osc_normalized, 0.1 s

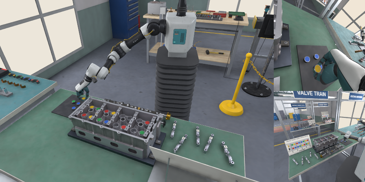R 408 -641 73, 1 0 -100, 55 -83 0, 12, tips 15 28 124, 15 65 125, 6 44 68, -9 40 60, -20 39 55. Base. Camera 1386 -73 853, -81 -15 -57, -17 99 -3

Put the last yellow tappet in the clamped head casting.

[0.026, 0.038, 0.137, -0.002, -0.002, 0.049, 1.00, 0.000, 0.000, 0.000, 0.000, 0.000, 0.000, 0.000, 0.000, -0.006, 0.000, 0.000, 0.000, -0.002, 0.000, -0.006, 0.000, 0.000, 0.000]
